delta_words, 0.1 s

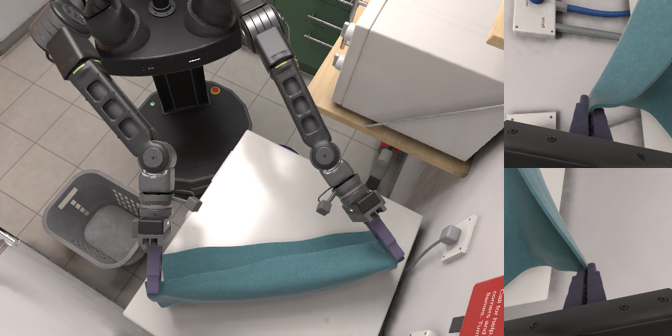R -190 797 123, -3 47 -88, 6 -88 -47, 3. L 324 816 197, 58 27 -77, -4 95 31, 3. Camera 1810, 1 90 44, 100 -1 0

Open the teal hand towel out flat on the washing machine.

R down 8 tipaway 1 close 3 L down 6 near 1 tipaway 0 close 3
